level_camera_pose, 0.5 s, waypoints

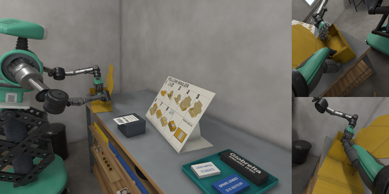R -341 435 1186, -30 87 40, -24 -47 85, 27, tips 47 106 74, 27 143 96, 5 153 102, -18 145 98, -40 122 86. L -420 410 1428, 0 100 0, -34 0 94, 3, tips 18 -56 119, 21 -74 125, 5 -75 124, -12 -75 121, -27 -87 110. Base. Camera 1224, 1 29 96, 100 -4 0
R415609546470587540476453585027t500500500i500500500m500500500r500500500l500500500 L395603607500600500466500594003t500500500i500500500m500500500r500500500l500500500 B500500500

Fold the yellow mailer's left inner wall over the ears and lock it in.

R415610547470587539475454585029t503499501l499501498 L395606607501600494464506593000t503475484i499517496m500506499r500504499l499499499
